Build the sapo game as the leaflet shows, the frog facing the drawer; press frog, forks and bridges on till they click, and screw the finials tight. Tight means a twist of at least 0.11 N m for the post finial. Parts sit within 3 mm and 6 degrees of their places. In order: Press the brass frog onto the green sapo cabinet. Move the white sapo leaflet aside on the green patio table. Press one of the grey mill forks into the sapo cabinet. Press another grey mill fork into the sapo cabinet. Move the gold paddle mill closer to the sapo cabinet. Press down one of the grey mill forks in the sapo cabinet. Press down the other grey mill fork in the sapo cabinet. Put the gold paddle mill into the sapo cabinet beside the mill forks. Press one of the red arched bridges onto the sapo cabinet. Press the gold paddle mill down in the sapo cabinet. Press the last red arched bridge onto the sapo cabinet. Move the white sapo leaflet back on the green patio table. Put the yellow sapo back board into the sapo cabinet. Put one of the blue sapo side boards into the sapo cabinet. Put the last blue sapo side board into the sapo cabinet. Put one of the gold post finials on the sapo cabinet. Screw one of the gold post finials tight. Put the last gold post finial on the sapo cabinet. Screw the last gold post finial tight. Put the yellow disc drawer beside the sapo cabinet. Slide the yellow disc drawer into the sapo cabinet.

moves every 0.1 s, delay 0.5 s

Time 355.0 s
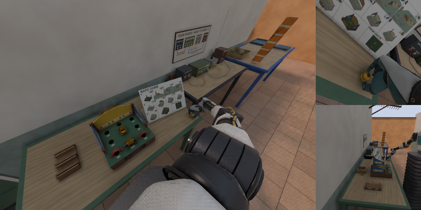C546 R577685398500600500444500583021t515522624i515573625m506543574r490540566l479539559e574591315 E454546

Rt500505500i500499500
Rt501506499i501493498r500500499
Rt501512497i502487496m500500497r500500497l500500498
Rt502517495i503482494
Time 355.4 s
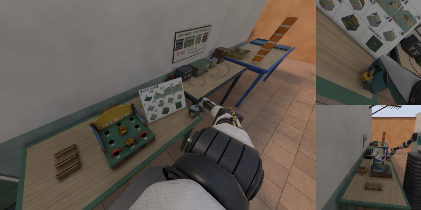C546 R577685398500600500444500583015t515525624i515567626m506543574r490540566l479539559e574591315 E454546

Rm500500497r500500497l501500497
Rt502518495i503482494m500500497r500500497
Rm500500497l501501498
R498494498m500500497r500500497l500500498
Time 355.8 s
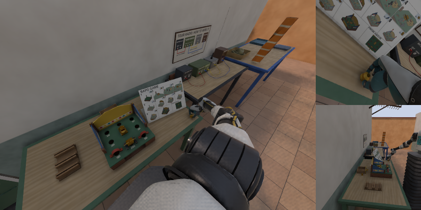C546 R577685398500600500444500583012t515527625i515565626m506543574r490540565l479539559e574591315 E454546

R499482498
R496471497500499500500m500500497r500500497l500500498
R479475493498496503500
R460489489495492506500m500500497r499501498l500501498
